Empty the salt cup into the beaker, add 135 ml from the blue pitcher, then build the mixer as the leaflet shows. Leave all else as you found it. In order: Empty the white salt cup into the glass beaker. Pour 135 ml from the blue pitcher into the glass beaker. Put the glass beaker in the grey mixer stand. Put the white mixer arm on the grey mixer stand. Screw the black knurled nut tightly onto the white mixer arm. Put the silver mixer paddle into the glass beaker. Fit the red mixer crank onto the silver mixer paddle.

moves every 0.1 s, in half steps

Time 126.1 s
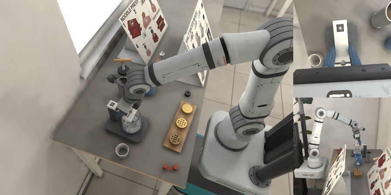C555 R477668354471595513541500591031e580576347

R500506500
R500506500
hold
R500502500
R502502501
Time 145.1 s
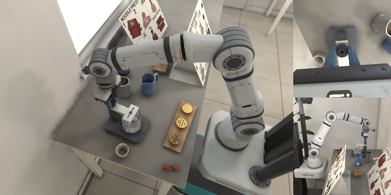C555 R466665359500600500541500591027e556586352

hold
hold
hold
hold
R500510500
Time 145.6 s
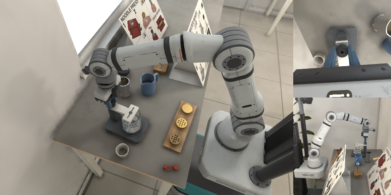C555 R466665359500600500541500591027e556586352

R500506500
hold
hold
R503506500500530500500
R503506500500558500500
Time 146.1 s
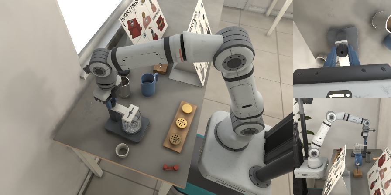C555 R466665359500600500554500584027e556586352

R503506500500570500500
R503506500500572500500
R502506501498574499500
R502506501498574499500
R503506500500572500500
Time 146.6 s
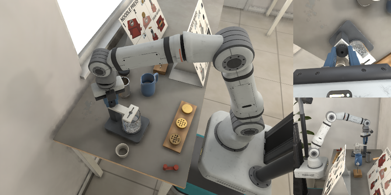C555 R466665359500600500594500534027e556586352

R503506500500572500500
R502506501498572499500
R503506503498572499500
R504506501500572500500
R504506501500568500500
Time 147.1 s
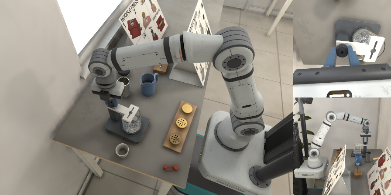C555 R466665359500600500596500471027e556586352

R504506501498544499500
R504506501498518499500
hold
hold
R503506500500516500500
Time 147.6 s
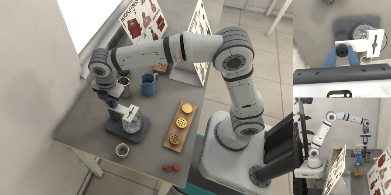C555 R466665359500600500591500458027e556586352

R503506500500528500500
R503506500500522500500
hold
hold
R502506501498546499500
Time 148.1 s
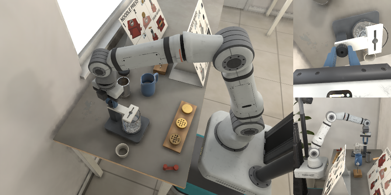C555 R465665359500600500583500444027e556586352

R502506501498590499500
R503506500500608500500
R503506500500610500500
R503506500500610500500
R501506498500610500500
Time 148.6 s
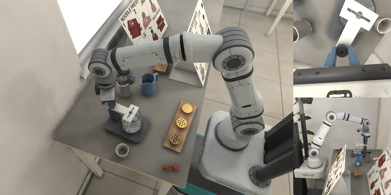C555 R465665359500600500500500400027e556586352

R501506498500610500500
R501506498500610500500
R501506498500610500500
R501506498500610500500
R501506498500610500500
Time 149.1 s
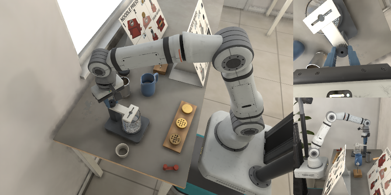C555 R465665359500600500416500445027e556586352

R500506500500610500500
R500506500500610500500
R500504500500610500500
R501504498500610500500
R501504498500610500500
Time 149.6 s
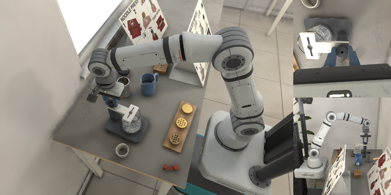C555 R465665360500600500408500540027e556586352

R501504498500610500500
R501504498500610500500
R501504498500610500500
R501504498500604500500
R501504498500566500500
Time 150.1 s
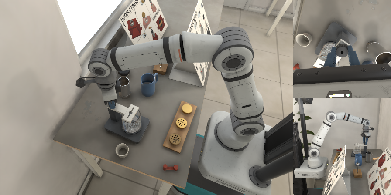C555 R465665360500600500479500598027e556586352

R501504498500526500500
hold
hold
R501506498500500500515
R501506498500500500511
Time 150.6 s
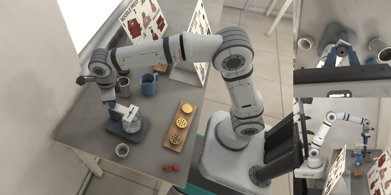C555 R465665360500600500484500599027e556586352

hold
hold
hold
R500498500
hold
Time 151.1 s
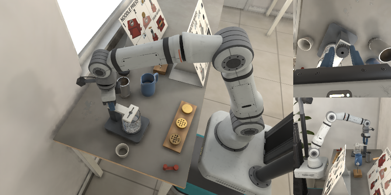C555 R466666359500600500484500599038e556586352

hold
R500500500500454500500
R500500500500408500500
R500500500500388500500
R500500500500388500500
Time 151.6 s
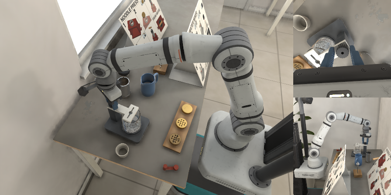C555 R465666359500600500428500570038e556586352

R500500500500388500500
R500500500500388500500
R500500500500386500500
R500500500500386500500
R500498500500388500500
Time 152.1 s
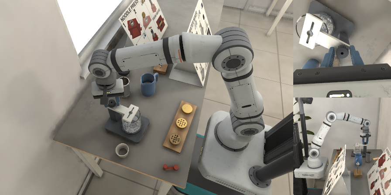C555 R465666359500600500403500474038e556586352

R500498500500388500500
R500500500500386500500
R502500501500386500500
R502500501500388500500
R500500500500388500500
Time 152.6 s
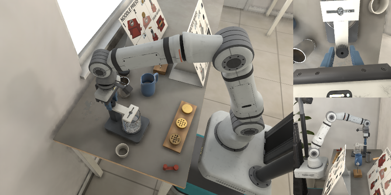C555 R465666359500600500473500404038e556586352

R500500500500388500500
R500500500500388500500
R501500498500386500500
R500500500500386500500
R500500500500388500500
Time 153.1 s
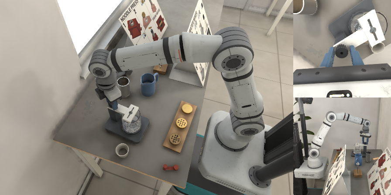C555 R465666359500600499569500428038e556586352

R500498500502388501500
R500500500502386501500
R500500500500386500500
R500500500500388500500
R500498500500388500500
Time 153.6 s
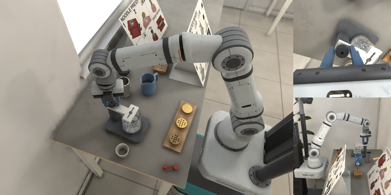C555 R466666359500600500598500522038e556586352

R500498500500388500500
R500500500500388500500
R502502501500386500500
R502500501500394500500
R500500500500434500500
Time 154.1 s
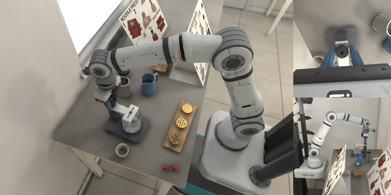C555 R466666360500600500536500593038e556586352

R500500500500474500500
hold
hold
R500500500500502500497
hold
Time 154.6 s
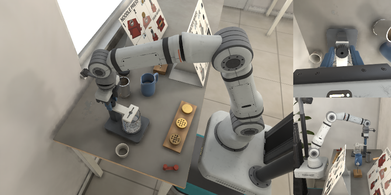C555 R466666360500600500532500595037e555586352

hold
R500498500500500500497
hold
R500500500500500500497
hold
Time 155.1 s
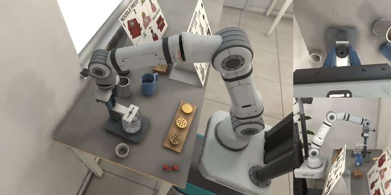C555 R466666360500600500532500595030e555586352

R500500500500500500497
hold
hold
hold
hold
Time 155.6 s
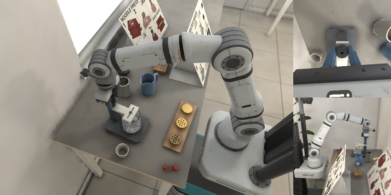C555 R466666360500600500532500595030e555586352

R500500500500546500500
R500500500500592500500
R500500500500612500500
R500500500500612500500
R500500500500612500500
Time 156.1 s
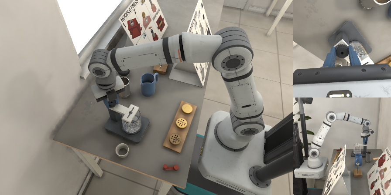C555 R466666359500600500592500540030e555586352

R500500500500614500500
R500500500500614500500
R500500500500614500500
R500500500500612500500
R500498500500612500500
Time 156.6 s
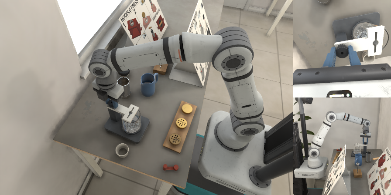C555 R465666359500600500581500442030e556586352

R502500501500614500500
R502500501500614500500
R500500500500612500500
R500500500500612500500
R500500500500614500500
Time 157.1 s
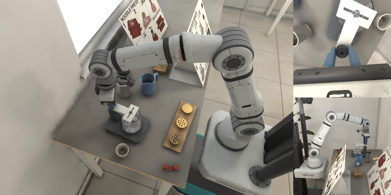C555 R465666359499600500491500400030e556586352

R500500500500614500500
R500500500500612500500
R500500500500612500500
R500500500500614500500
R500500500500614500500
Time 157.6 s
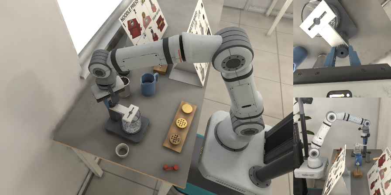C555 R465666359500600500410500457030e556586352

R500500500500612500500
R501500498500612500500
R501500498500614500500
R501500498500614500500
R500500500500612500500
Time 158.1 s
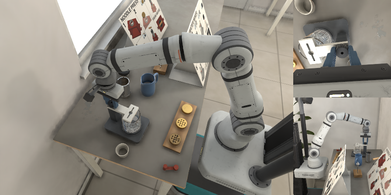C555 R465666360500600501417500556030e556586352

R500500500500612500500
R500498500500614500500
R500498500500606500500
R500498500500568500500
hold
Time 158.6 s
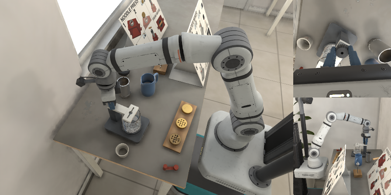C555 R465666360501600500484500599030e555586352

hold
hold
hold
hold
R501496498
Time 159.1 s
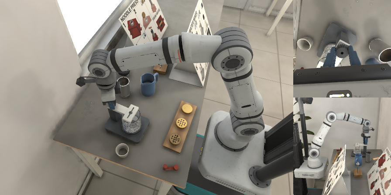C555 R465666360501600500483500599030e555586352

hold
hold
R501496498500500500509
hold
hold
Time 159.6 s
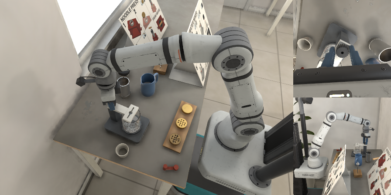C555 R465665359500600500483500599039e556586352

hold
hold
hold
hold
hold
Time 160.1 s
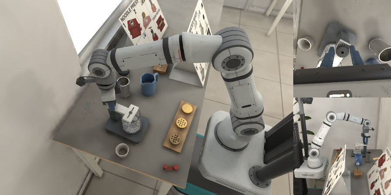C555 R465665359501600500483500599039e556586352

R500502500
hold
hold
hold
R502500501500454500500
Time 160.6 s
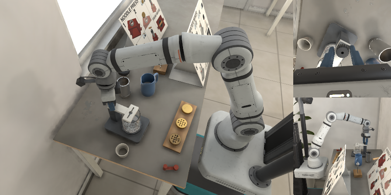C555 R465666359501600500480500598039e555586352

R502500501500408500500
R500500500499390502500
R500500500499388502500
R500498500500386500500
R500498500500386500500
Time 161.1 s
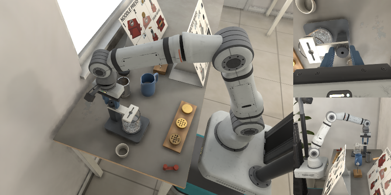C555 R465666359500600500406500535039e556586352

R500498500500388500500
R500500500500388500500
R500500500500388500500
R500500500500386500500
R500500500500386500500
